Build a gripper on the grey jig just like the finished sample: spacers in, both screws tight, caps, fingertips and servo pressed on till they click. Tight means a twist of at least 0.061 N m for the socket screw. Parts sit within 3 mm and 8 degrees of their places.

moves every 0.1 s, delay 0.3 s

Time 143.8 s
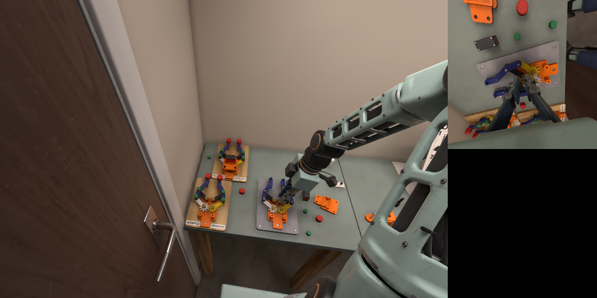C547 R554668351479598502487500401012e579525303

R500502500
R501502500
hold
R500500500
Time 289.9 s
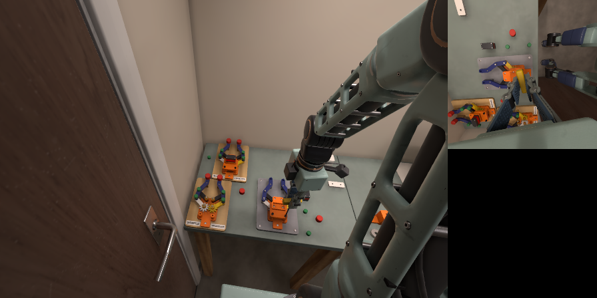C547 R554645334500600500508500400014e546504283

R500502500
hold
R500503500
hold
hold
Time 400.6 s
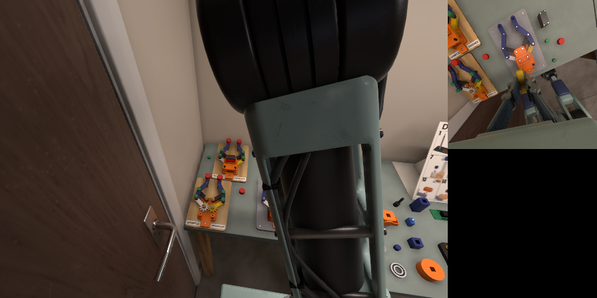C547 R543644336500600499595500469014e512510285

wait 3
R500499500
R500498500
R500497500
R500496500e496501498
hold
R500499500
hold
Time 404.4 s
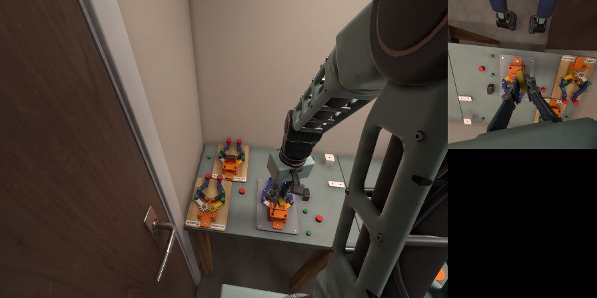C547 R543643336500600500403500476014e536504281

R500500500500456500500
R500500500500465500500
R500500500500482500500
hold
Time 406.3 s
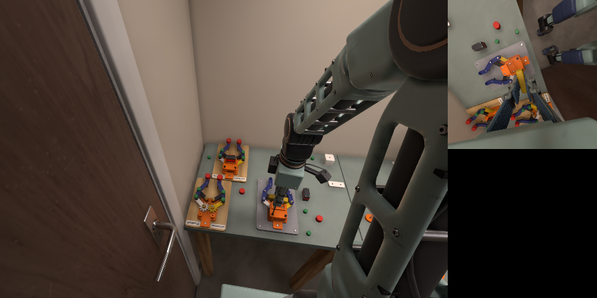C547 R543644336500600500476500403014e540504283

R500502500
hold
hold
R500502500
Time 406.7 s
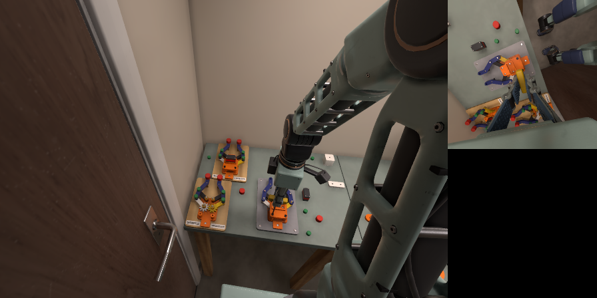C547 R543645336500600500476500403014e540504284

R500500500
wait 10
R500501500
R500502500
hold
R500501500500502500500
R500501500500505500500
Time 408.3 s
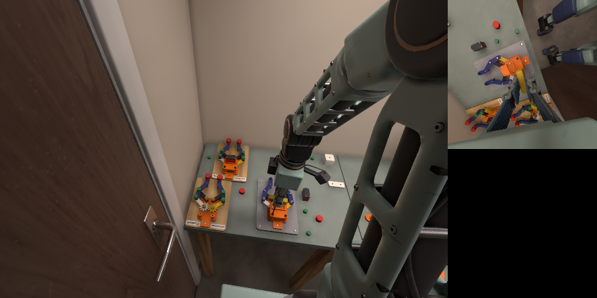C547 R543645336500600500476500403014e540504283

R500501500500507500500
R500502500500508500500
R500500500500497500500
hold
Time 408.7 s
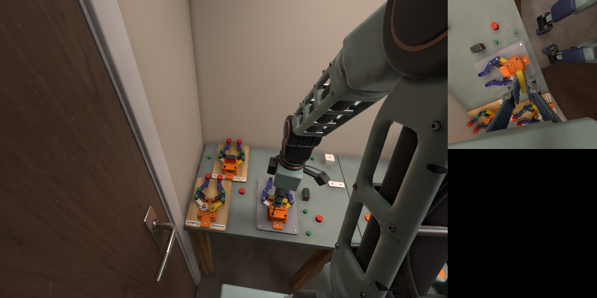C547 R543646336500600500471500404014e540505284

hold
hold
hold
hold
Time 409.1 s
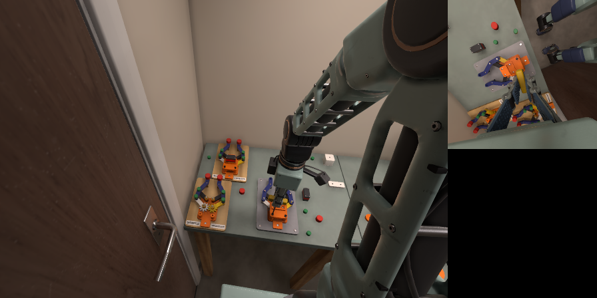C547 R543646336500600500472500404014e540505284

R500501500
R500502500
R500503500
hold
R500502500
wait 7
R500503500
hold
R500504500
R500504500500504500500
R500504500500512500500
R500503500500517500500
R500503500500518500500
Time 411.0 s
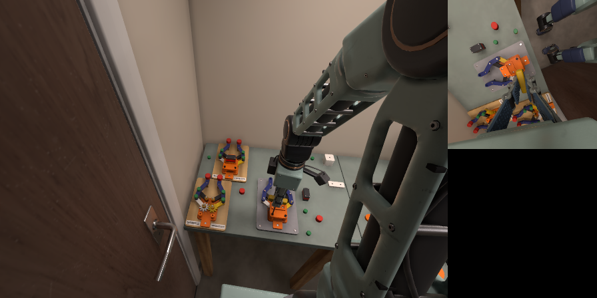C546 R543646336500600500472500404014e540505284

R500504500500518500500
R500504500500518500500
R500504500500519500500
R500503500500518500500
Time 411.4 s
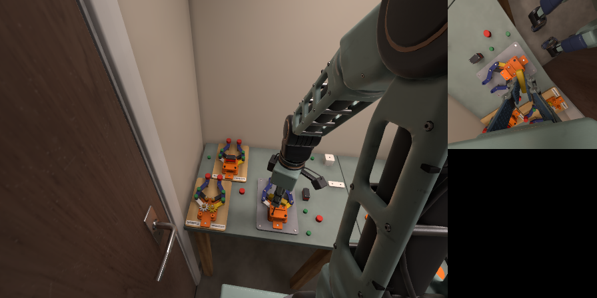C546 R543646336500600500450500414014e539505284

R500503500500519500500
R500504500500519500500
R500504499501518500500
R500504499501518500500
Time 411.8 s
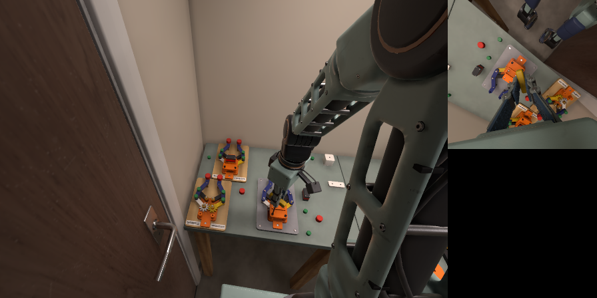C547 R543646336500600500428500430014e538505284

R500503500500518500500
R500503500499518500500
R500504499500519500500
R500504499500519500500
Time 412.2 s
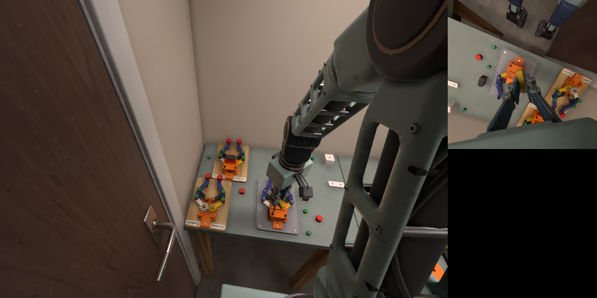C546 R543646336500600501412501452014e537505284

R500504500500518500500
R500503499500518500500
R500504499500519500500
R500504499500519500500
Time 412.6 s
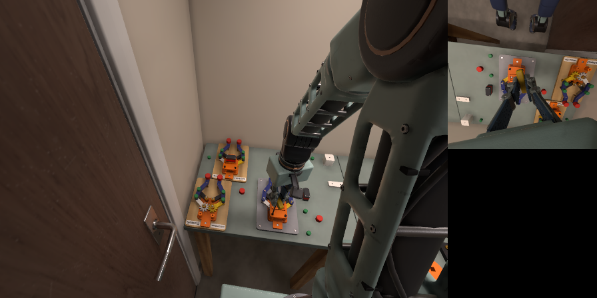C546 R543646336500600501403500475014e536505284

R500503500499518500500
R500504499500518500500
R500504499500518500500
R500504499500519500500
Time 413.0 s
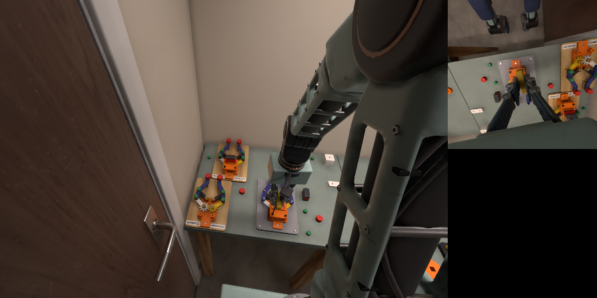C547 R543646336500600501400500505014e534505284

R500503500499519500500
R500504499500518500500
R500504499500518500500
R500504499500519500500
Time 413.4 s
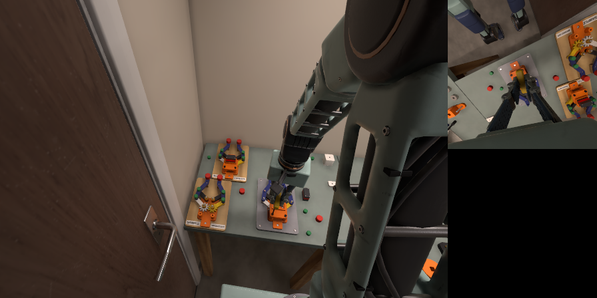C547 R543646336500600501405500532014e533505284

R500503500499518500500
R499503500499518499500
R499504499500518499500
R500504499500519500500
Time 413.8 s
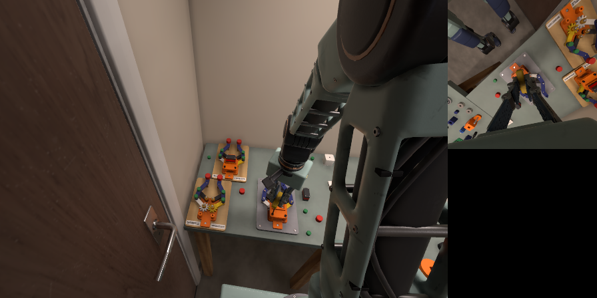C547 R543646336500600501418500557014e532505284

R501503500500519501500
R500503499500519500500
R499504499500518499500
R500504499500518500500
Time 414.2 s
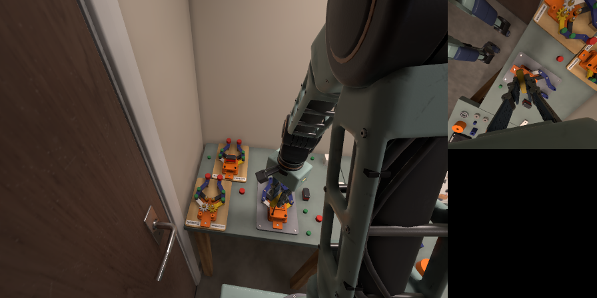C546 R543646336501600501436500577014e530505284

R500504500499518500500
R500503500499519500500
R500503499500519500500
R500504499500518500500
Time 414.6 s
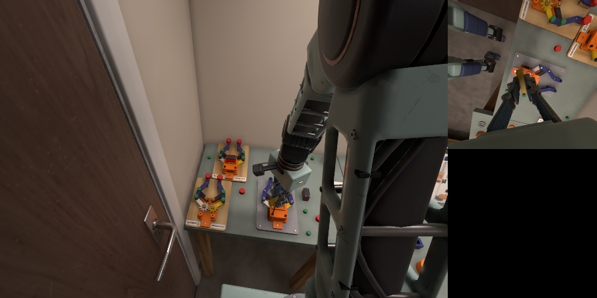C546 R543646336501600501455500590014e528505285

R500504499500518500500
R500503499500519500500
R500503499500519500500
R500503499500519500500
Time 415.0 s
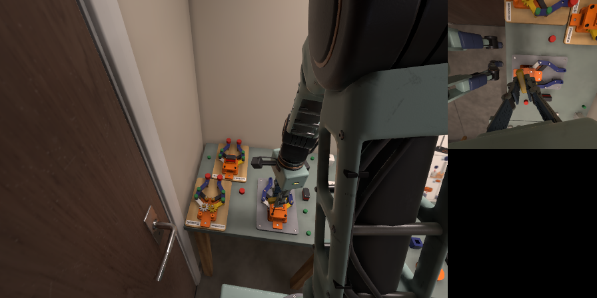C546 R543646336501600500481500598014e527506285

R500504500499518500500
R499504500499518499500
R499503499500519499500
R500503499500519500500
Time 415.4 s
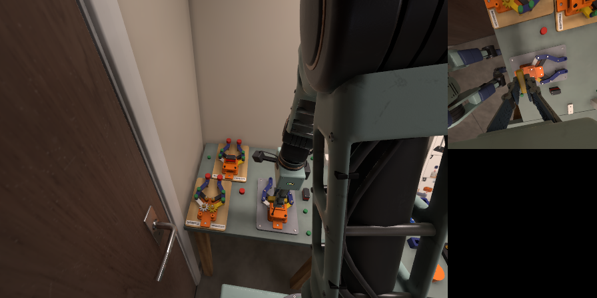C547 R543646336501600500512500599014e525506285

R500503500500518500500
R500504500499518500500
R500504499500518500500
R500503499500519500500
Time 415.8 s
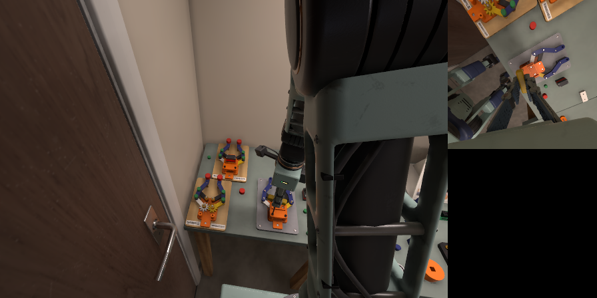C546 R543646336501600500535499593014e523507285

R500503499500519500500
R500503500499519500500
R500504499500518500500
R499504499500518499500
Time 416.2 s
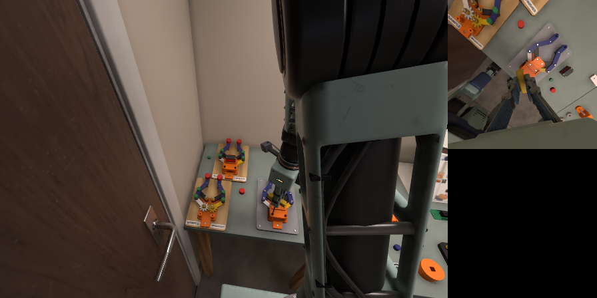C546 R543646336501600500562500578014e521507285

R499503499500518499500
R500503500499518500500
R500503500499519500500
R500504499500519500500
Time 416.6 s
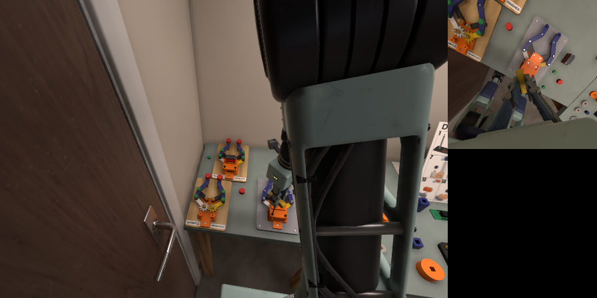C546 R543646336501600500581499559014e518508286

R500504499500519500500
R500503499500519500500
R500503500499518500500
R499503500499518499500
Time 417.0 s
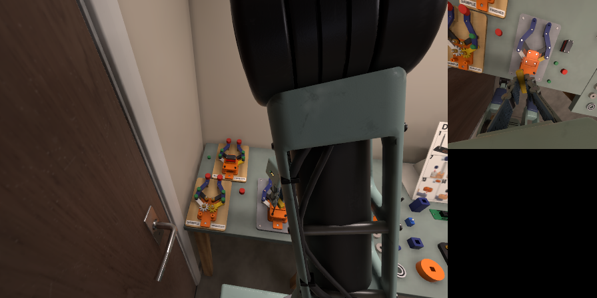C546 R543646336501600500594500535014e516509286

R500504499500519500500
R500504499500519500500
R500503499500518500500
R499503500499518499500
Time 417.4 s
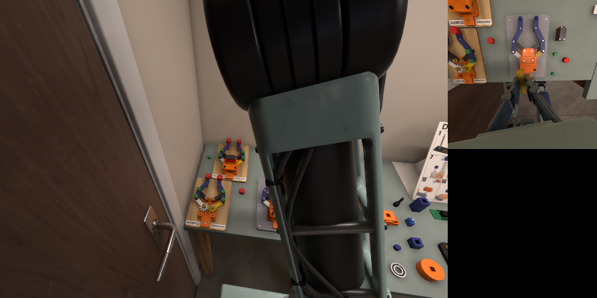C547 R543646336501600499600499508014e513510286

R500503500499519500500
R500504499500518500500
R500504499500519500500
R499503499500519499500
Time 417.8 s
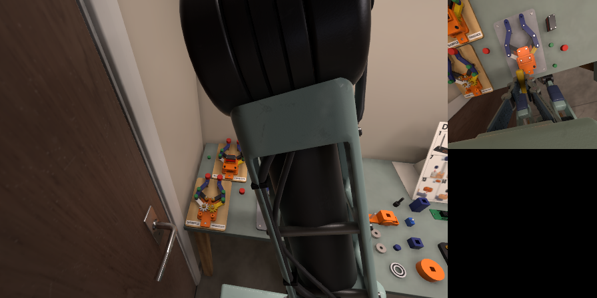C547 R543646336500600499599500484014e509511287

R500501500499513500500
R500499500499504500500
R500498499500498500500
R500499500500496500500
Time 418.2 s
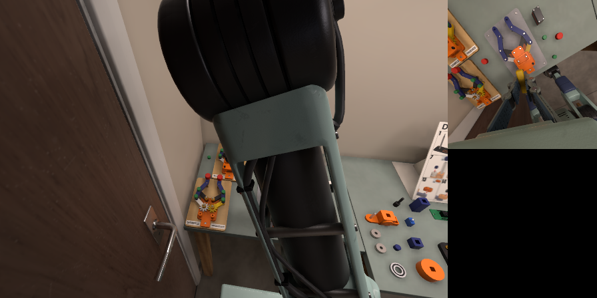C547 R543646336500600500590500456014e506513287

R500499500500496500500
R499498500
R499497500
R500497500
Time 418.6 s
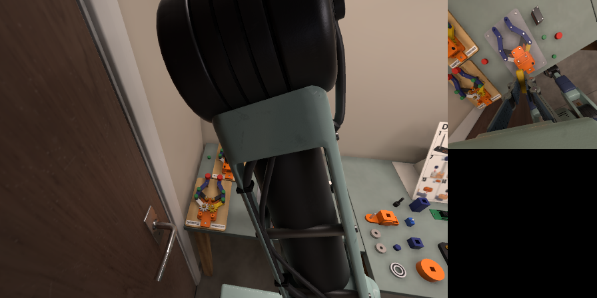C547 R543645336500600499591500458014e506513287

hold
R500499500
hold
hold
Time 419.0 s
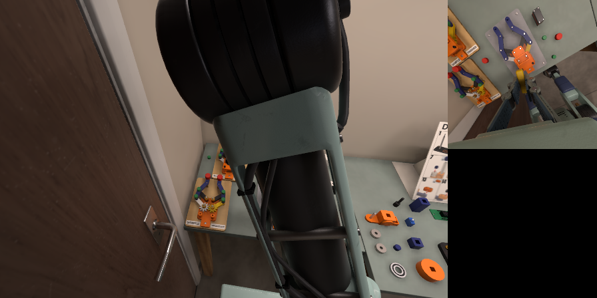C547 R543644336500600499591500459014e506512285

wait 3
Re497502501
hold
R500500500500490500500e497502501
R500500500500472500500
R500500500500459500500
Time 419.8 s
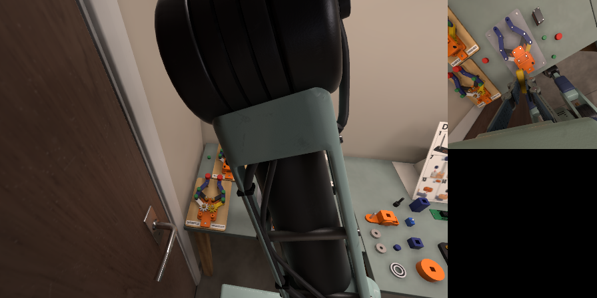C547 R543644336500600499591500459014e506512285

R501500500500456501500
R500500500500454500500
R500500500500455500500
R500500500500456500500
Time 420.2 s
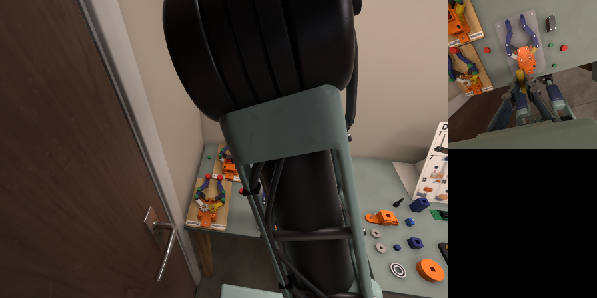C547 R543644336500600499600500494014e509511285

R500499500500455500500
R500499500500455500500
R499500500500456500500
R500500500500456500500
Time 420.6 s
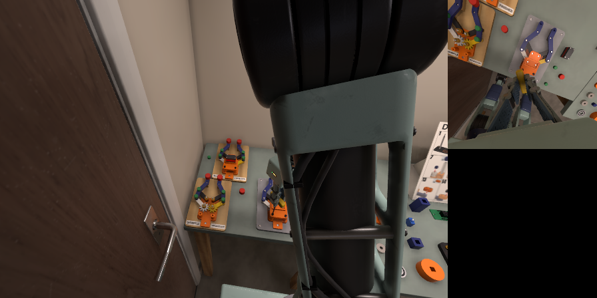C547 R543644336501600499581500559014e517508284

R500500500500455500500
R501500501499455501500
R500500501499455500500
R500500500500456500500
